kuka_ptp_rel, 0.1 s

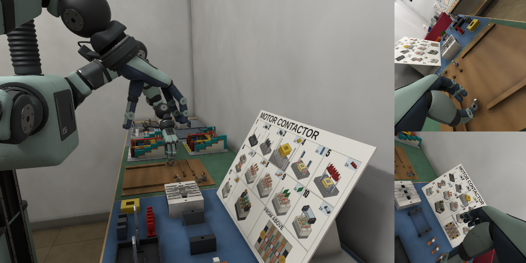R joints 170 74 59 130 84 -23 -49, 368 -295 304, -1 0 -100, 95 30 0, 81, tips 13 -10 103, 18 89 104, 3 90 105, -11 90 102. L joints 125 15 -31 106 -58 -21 -87, 421 274 42, 1 0 -100, -24 97 0, 24, tips 13 -21 105, 20 -58 105, 5 -57 105, -8 -34 56. Torso joints 743. Base. Camera 367 -780 394, 16 96 -23, 98 -17 -4

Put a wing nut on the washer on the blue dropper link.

R: PTP_REL {A1 0.03, A2 0.05, A3 0.01, A4 0.02, A5 0.04, A6 -0.01, A7 -0.02}
L: PTP_REL {A1 -1.36, A2 0.37, A3 0.59, A4 -0.82, A5 0.20, A6 0.60, A7 -0.23}
